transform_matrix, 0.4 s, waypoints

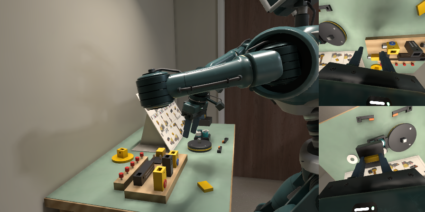R 451 -168 886, 1 -1 -100, -24 97 -1, 39. L 365 121 892, 26 0 -96, 0 100 0, 50. Base. Camera -75 899 1164, 59 -79 -18, -81 -59 -5
right matrix: -0.970 -0.244 0.006 0.451 -0.244 0.970 -0.007 -0.168 -0.004 -0.009 -1.000 0.886; gripper: 0.039
left matrix: -0.965 -0.002 0.263 0.365 -0.003 1.000 -0.001 0.121 -0.263 -0.001 -0.965 0.892; gripper: 0.050
base: 0.000 0.000 0.000

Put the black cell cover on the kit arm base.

right matrix: -0.949 -0.315 0.003 0.446 -0.315 0.949 -0.001 -0.144 -0.002 -0.002 -1.000 0.868; gripper: 0.029
left matrix: -0.965 -0.002 0.263 0.365 -0.002 1.000 -0.001 0.121 -0.263 -0.002 -0.965 0.892
